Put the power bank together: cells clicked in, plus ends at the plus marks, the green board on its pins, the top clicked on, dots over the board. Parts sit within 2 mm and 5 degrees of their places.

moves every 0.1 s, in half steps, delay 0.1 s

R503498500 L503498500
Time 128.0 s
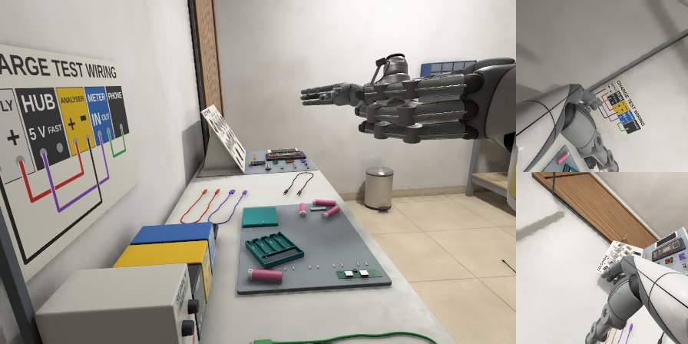C516 R542511481404506473473502596104t509490633i525612635m507613635r489613631e636534541 L541504337434498575575485565104t509510633i525388635m506387635r489387631e596561255

B505501500
B516502500
B530504500
L492504499 B541506500
B544506500
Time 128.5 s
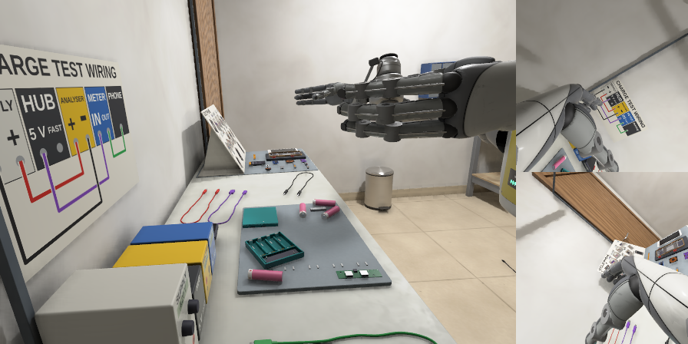C516 R532511481404506473473502596104t509490633i525612635m507613635r489613631e625534540 L531504337434498575574485565104t509510633i525388635m506387635r489387631e585561255

B539505499
B527504499
B513502500
hold
hold
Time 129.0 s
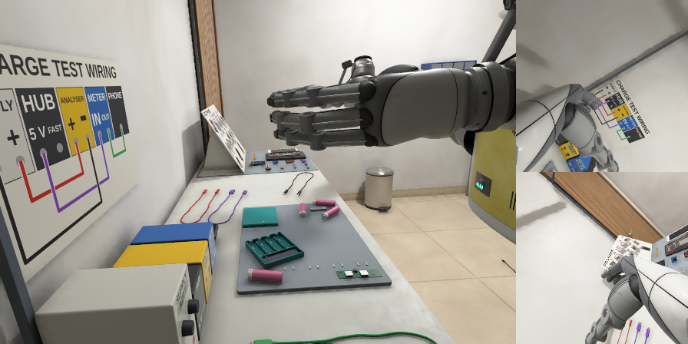C516 R520511480404506473473502596104t509490633i525612635m507613635r489613631e614533541 L519504337434498575575485565104t509510633i525388635m506387635r489387631e573561255

hold
hold
hold
hold
hold
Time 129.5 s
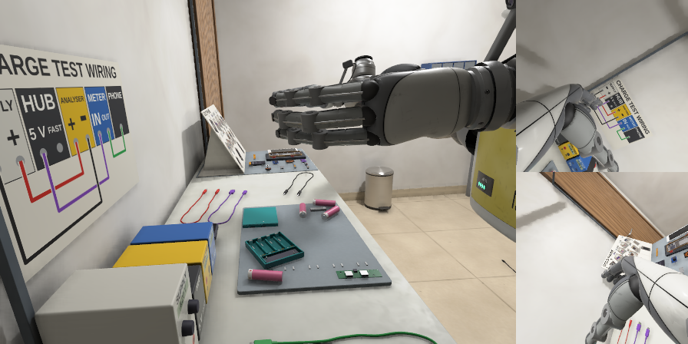C516 R520511481404506473473502596104t509490633i525612635m507613635r489613631e614533540 L518504337434498575575484565104t509510633i525388635m506387635r489387631e573561255

hold
hold
hold
Ri499500500m500498500
Ri497500500m499479498r500489501
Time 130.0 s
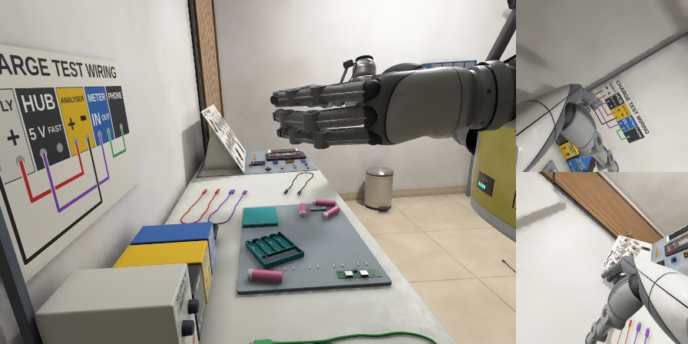C516 R520511481404506473473502596104t509490633i525612635m507612635r489613631e614533540 L519504337434498575575484565104t509510633i525388635m506387635r489387631e573561255

Ri494500500m498453484r499455493
Ri493500499m500442458r499437468
Rm501460454r500448443
Rm502484468r500477450
Rr501495478
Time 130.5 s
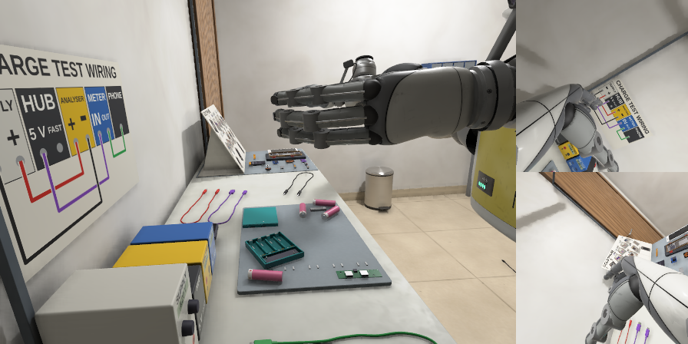C516 R520511481404506473473502596074t509490633i517612634m506548587r488543579e614533540 L519504337434498575575484565104t509510633i525388635m506387635r489387631e573561255

Rm500499493r501500493
hold
R505502496501506494500t501505501i500491502
R509512488504518485500t501509501i499488502
R511516482504524479500t502511500i500491501e421474472 Le500502500
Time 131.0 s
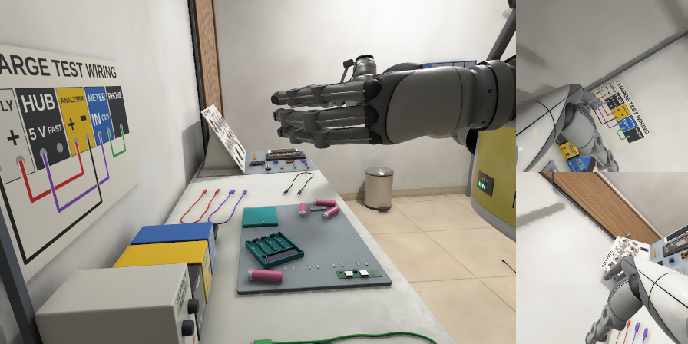C516 R521512480403511478478502598064t509495634i516604636m506547581r489543572e609533539 L519504337434498575575485565104t509510633i525388635m506387635r489387631e573561255

R510514483504522479500t502510500i500496500e428468472
R510510487504518482500t500503500i500497500e439472473
R507510482502516483500t501503500i500496500e455434477
R507512482501516484500t500507500i500493500m500500499r500500499e477374477
R509510488501516484500t500500499i500501500e500340470
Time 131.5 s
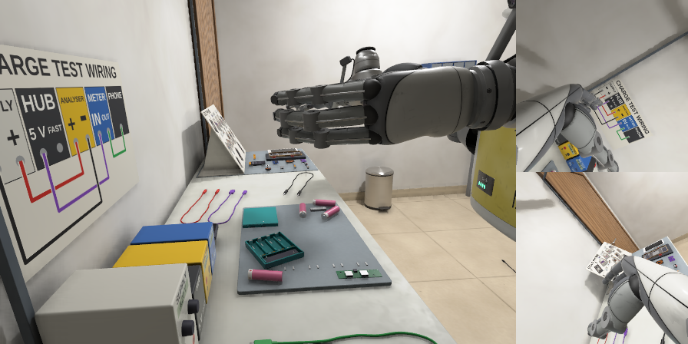C516 R522517476404526494495502600050t511506634i516596636m506547580r489543572e596516532 L519504337434498575574484565104t509510633i525388635m506387635r489387631e573561255

R511508494500518483500t500503500i500497500e502352463
R511510494500518480500t500498500i500501500e495376454
R510512493500518480500m500500501e486396448
R509520486497526472500e472390426
R512526479494538462500e456388403
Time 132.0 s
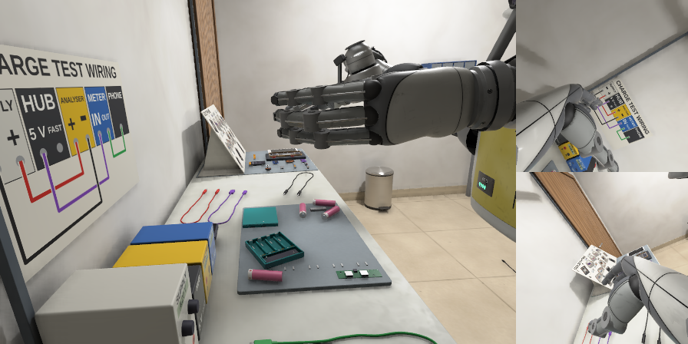C516 R524522475409541510512502599050t511506634i516596636m506547580r489543571e593484520 L519504337434498575575485565104t509510633i525388635m506387635r489387631e573561255

R515530474493546458500e448404391
R516538468487554450500e442434393
R518548464477564443500e437458397
R519558463466572438500e444472407
R519560466457574443500e456484425
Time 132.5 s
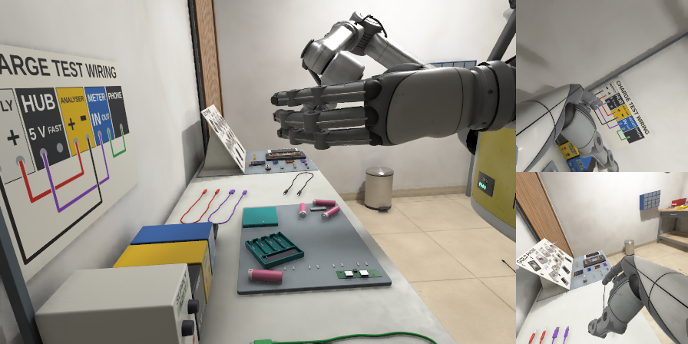C516 R530534468450578538561500579050t511506634i516596636m506547581r489543571e580467493 L519504336434498575574484565104t509510633i525388635m506387635r489387631e573561255

R519562468447574450500e460518470
R519564473440574457500e463556518
R522570476435574464500
R524572479432574473500
R529580478428574484500
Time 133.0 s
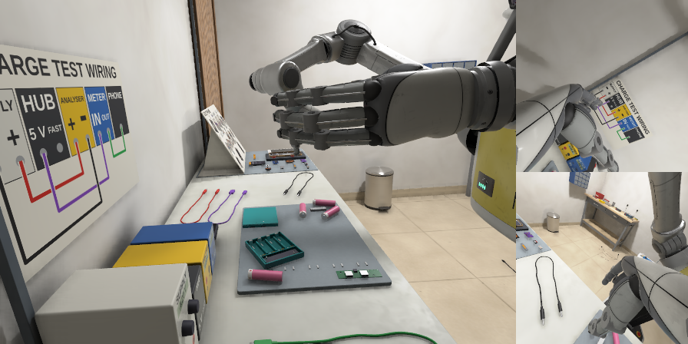C516 R537551459500600507597498524050t511505634i516596636m506547581r489543571e574479498 L518504337434498575575484565104t509510633i525388635m506387635r489387631e573561255

R533590477427576493500
R534594479430572500500e568590617
R532596483436566508500e580584605
R525576486453548511500
R515546494473526508500
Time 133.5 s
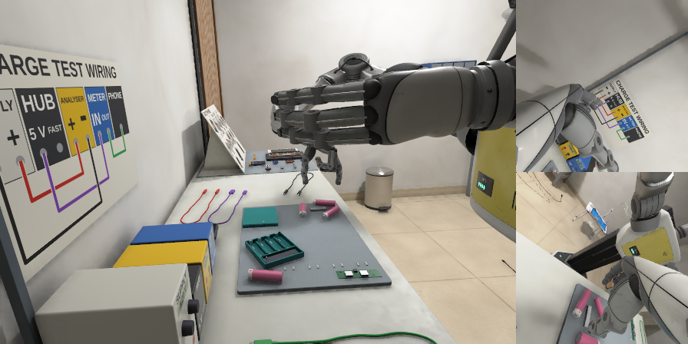C516 R544573451488589457594497467050t511505634i516596636m506547581r489543571e589498524 L519504337434498575575485565104t509510633i525388635m506387635r489387631e573561255

R506520495488510504500
R503508498
hold
R503500500498500501500
hold
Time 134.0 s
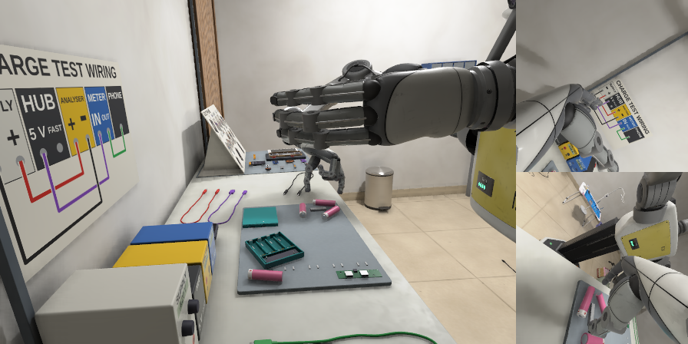C516 R544576451485587453593496463050t511505634i516596636m506547581r489543571e591501526 L519504337434498575575484565104t509510633i525388635m506387635r489387631e573561255

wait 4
R504498499
hold
hold
hold
R503504500
R504510499
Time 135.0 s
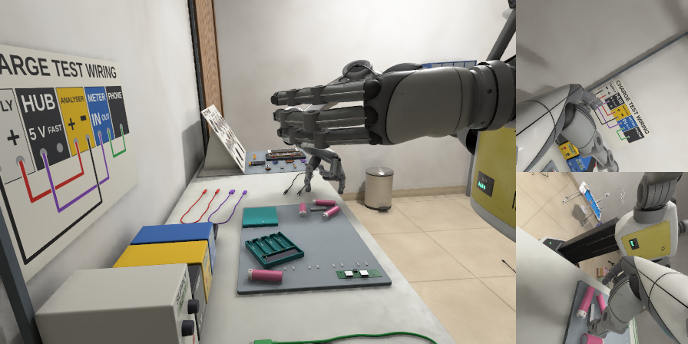C516 R544576451484587453593496463050t511505634i516596636m506547581r489543571e591501526 L519504337434498575575484565104t509510633i525388635m506387635r489387631e573561255

R506522501
R506532501
R503532500
R502526499t500501500
R503516500t501505500i500496500
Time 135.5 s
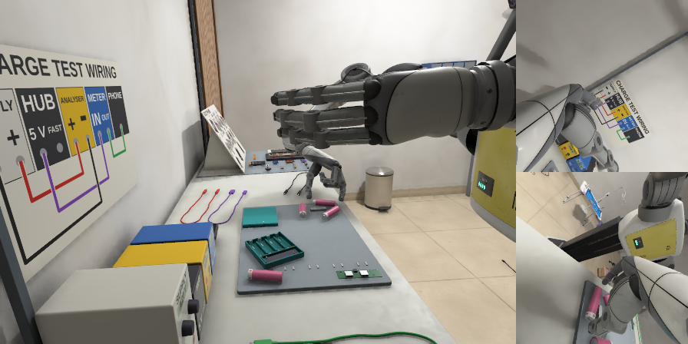C516 R545583451485587453593496463050t511505634i516596636m506547581r489543571e590505527 L519504337434498575575484565104t509510633i525388635m506387635r489387631e573561255

R503508500t501508500i500493500
Rt501505500i500491500
Rt500499500i500496500
Rt500501500i500500499
Rt500507500i500495500m500500498r500501499
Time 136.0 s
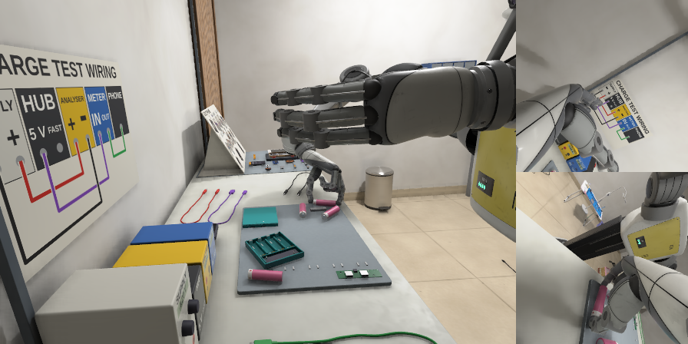C516 R545585451485587453593496463042t512510634i516590636m506547581r489543571e590505527 L519504337434498575575484565104t509510633i525388635m506387635r489387631e573561255

Rt501513499i501489499m501500496r500500497
Rt501515499i501486499
Rt500514499m500500497r500500497
Rt501515499i501485499m500500497r500500497
R503496500t501515499m500500497r500500497
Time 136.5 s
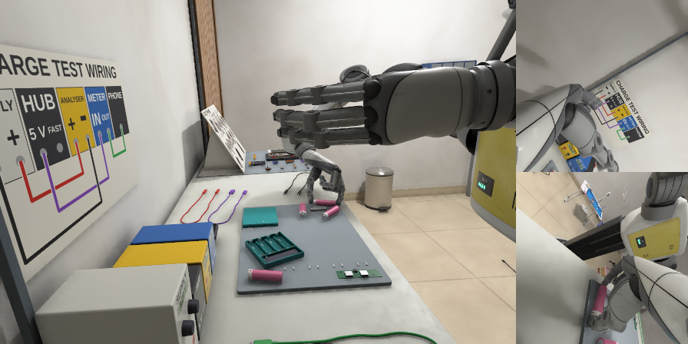C516 R545585451485587453593496463039t512512634i517588635m507547575r489543567e590505527 L519504337434498575575484565104t509510633i525388635m506387635r489387631e573561255

R503486500t501515499m500500497r500501497
R502474499500498500500t501515499m500500497r500501497
R500456497500496500500t501515499m500500497r500501497
R494446492503490500500t501515499m500500497r500501497
R481456474512472499500t501515499m500500497e443470451
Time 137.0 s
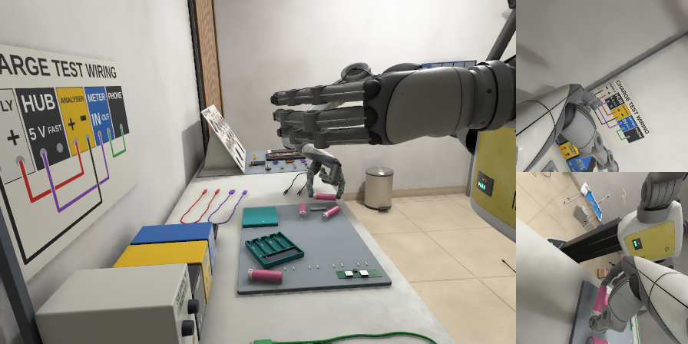C516 R545577450486587453594497466039t512512634i517588636m507547571r489545562e590502526 L519504337434498575575485565104t509510633i525388635m506387635r489387631e573561255

R465474454522452496500t501515499m500501498r500501498e394470410
R452488436530436497500t501515498m500501498r500502499e369474373
R447494427534428499500t501515498m500501499e371476349
R450496425536424505500t501515498
R453496425536422511500t500514499
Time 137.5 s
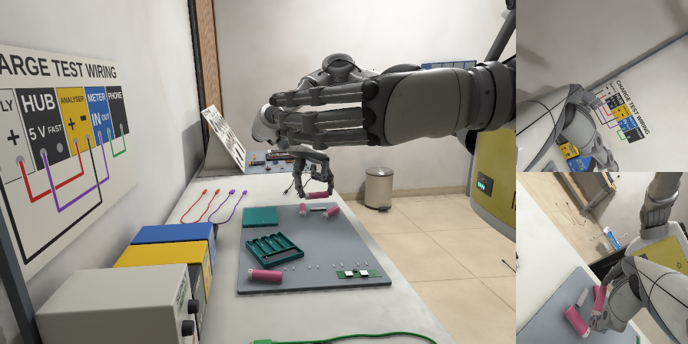C516 R534574436508596474598497520040t512513634i517588636m507548568r489547560e562495495 L518504337434498575574484565104t509510633i525388635m506387635r489387631e573561255

R454498427532424516500t500514499
R454498427530424520500t500514499
R456500428528424524500t501515499e472472353
R457498430526424528500t501515499
R458498431521424532500t501515499
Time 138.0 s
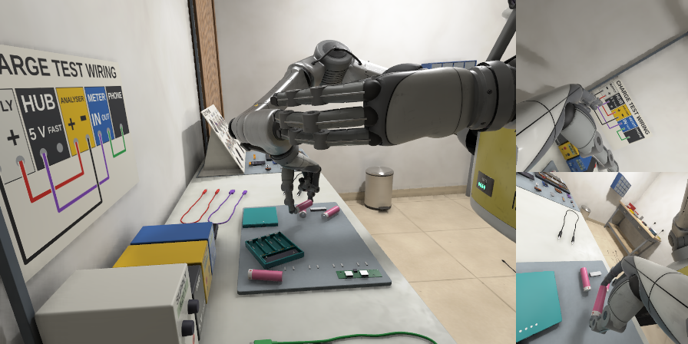C516 R521574419498600503565499576040t512512634i517588636m507548568r489547560e551489458 L519504336434498575574484565104t509510633i525388635m506387635r489387631e573561255

R458498434517424532500t501515499
R457500437511424534500t501515499
R457500437508422537500t501515499
R459502439503424538500t500515499
R460502440499426536500t500515499
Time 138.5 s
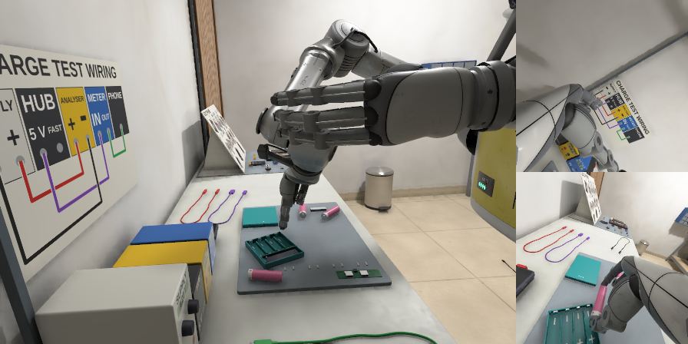C516 R508574402467594500503501600040t512512634i517588636m507548568r489547560e554481440 L519504336434498575575484565104t509510633i525388635m506387635r489387631e573561255

R466504448495434529500t500515498e514478485
R471502459493446523500t500515498
R483502478495466516500t500515498
R494500492496484508500t500515499
Rt500515499
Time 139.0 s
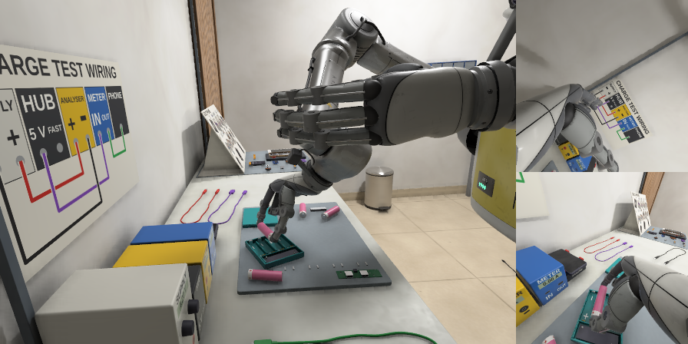C516 R501575392454587481464501593040t512512634i517588636m507548568r489547560e556478438 L519504337434498575575484565104t509510633i525388635m506387635r489387631e572561255

Rt500515499
Rt500515499
Rt500515499
Rt500515499
Rt500515498
Rt500515498
Rt500515498
Rt500515499
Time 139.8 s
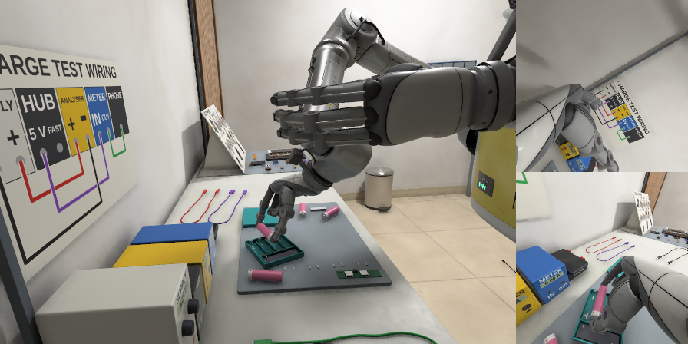C516 R501575392454587481464502593040t512512634i517588636m507548568r489547560e556478439 L519504336434498575575484565104t509510633i525388635m506387635r489387631e573561255

R502496503t500515499
Rt500515499
Rt500515499
Rt500515499
Rt500515499
R502500503t500515498
R501504504t500515498
R501512504501500502500t500515498
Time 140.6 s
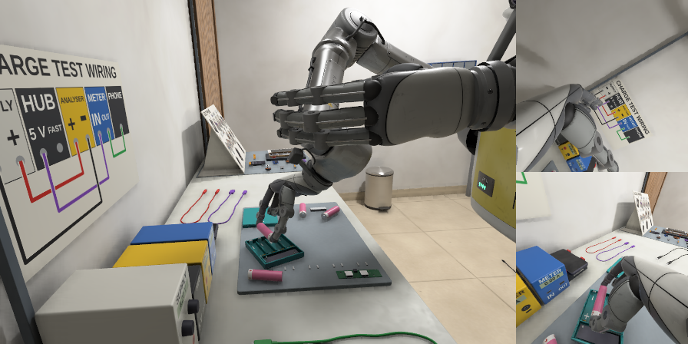C516 R501575392454587481464502593040t512512634i517588636m507548568r489547560e556478439 L519504336434498575575484565104t509510633i525388635m506387635r489387631e573561255

R498520504t500515499
R500524503t500515499
R500522503t500515499
R502516503t500515499
R502508503t500515499
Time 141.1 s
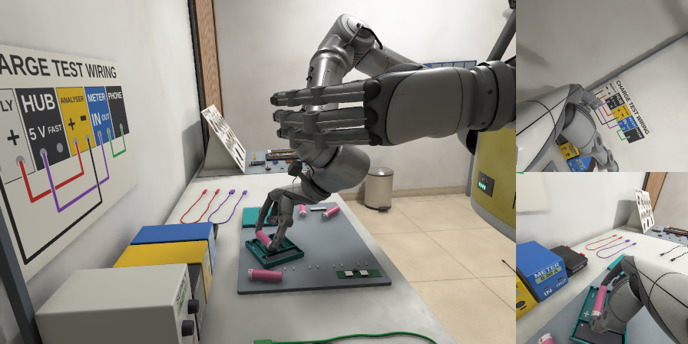C516 R500581393454587481464501593040t512512634i517588636m507548568r489547560e554481438 L519504336434498575575484565104t509510633i525388635m506387635r489387631e573561255

Rt500508500i500493500
Rt500501500i500501500
R501492502t500499500
R502484503
R504478502t500499500i501500500
